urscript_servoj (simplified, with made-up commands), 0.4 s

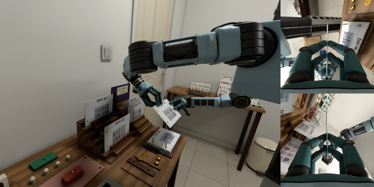R joints 20 6 -39 66 116 -75 -139, 374 117 183, -29 95 10, -54 -24 81, 0, tips 19 -6 130, 19 5 130, -19 6 131, -19 -5 130. L joints 73 48 -93 75 -54 107 53, 371 233 216, -74 -35 -57, 52 24 -82, 0, tips 18 7 130, 19 -8 131, -19 -8 131, -19 7 130. Torso joints 811. Base. Camera -101 684 454, 78 -56 -28, -56 -83 8
right: servoj([0.3470, 0.0981, -0.6806, 1.1461, 2.0214, -1.3169, -2.4339])
right: rq_move(255)
right: set_thumb([0.019, -0.006, 0.130])
right: set_index([0.019, 0.005, 0.130])
right: set_middle([-0.019, 0.006, 0.131])
right: set_ring([-0.019, -0.005, 0.130])
left: servoj([1.2803, 0.8441, -1.6233, 1.3176, -0.9374, 1.8597, 0.9299])
left: rq_move(255)
left: set_thumb([0.018, 0.007, 0.130])
left: set_index([0.019, -0.008, 0.131])
left: set_middle([-0.019, -0.008, 0.131])
left: set_ring([-0.019, 0.007, 0.130])
set_torso([0.811])
set_base([0.000, 0.000, 0.0000])

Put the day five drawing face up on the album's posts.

right: servoj([0.3443, 0.1155, -0.6896, 1.1417, 2.0078, -1.2984, -2.3672])
right: set_thumb([0.019, 0.022, 0.110])
right: set_index([0.019, -0.034, 0.094])
right: set_middle([-0.019, -0.036, 0.092])
right: set_ring([-0.019, 0.035, 0.093])
left: servoj([1.3626, 0.9309, -1.6047, 1.4741, -1.0453, 1.7810, 0.9970])
left: rq_move(204)
left: set_thumb([0.018, 0.019, 0.131])
left: set_index([0.019, -0.020, 0.131])
left: set_middle([-0.019, -0.019, 0.131])
left: set_ring([-0.019, 0.020, 0.131])
set_base([0.000, 0.000, -0.0002])
